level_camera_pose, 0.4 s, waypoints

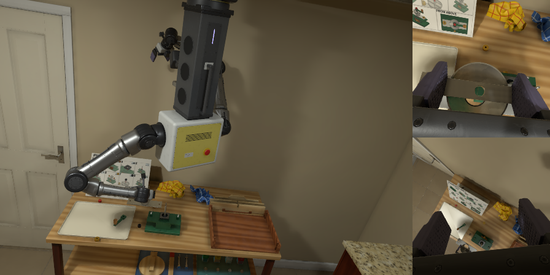R -233 318 1738, -36 81 46, 75 -4 66, 94. L -196 1026 1339, -2 56 83, 100 1 2, 86. Base. Camera 1315, 7 42 91, 99 -16 0
R442580685464581546575496566094 L451756585498556583600501502086 B500500500

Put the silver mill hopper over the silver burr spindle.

R442579685 L477760597499556583600500502076
